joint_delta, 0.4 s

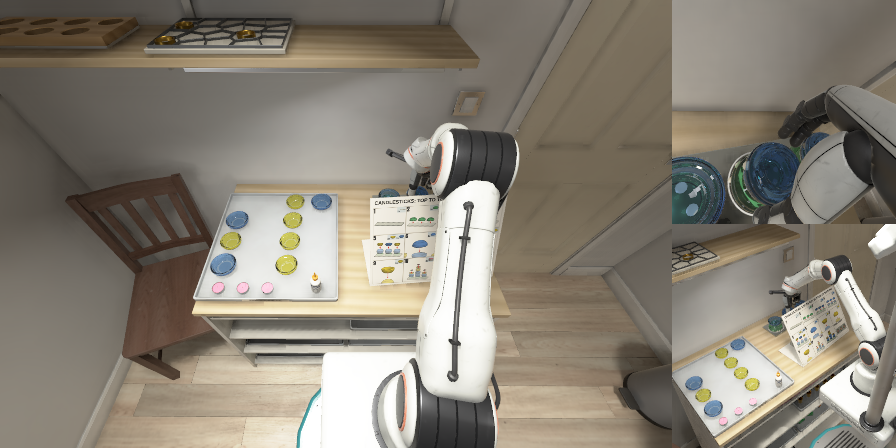R joints 9 45 84 -56 30 64, 791 -170 91, 1 -1 -100, 75 -66 1, 97, tips 21 7 176, 33 126 178, 9 125 178, -14 57 94, -31 56 84. Torso joints 586. Base. Head 0 50. Camera 19 156 828, 64 0 -77, 0 -100 0

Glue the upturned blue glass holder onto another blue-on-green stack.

R503481503531504452501t500500500i500500500m500500500r500500500l500500500 B500500500
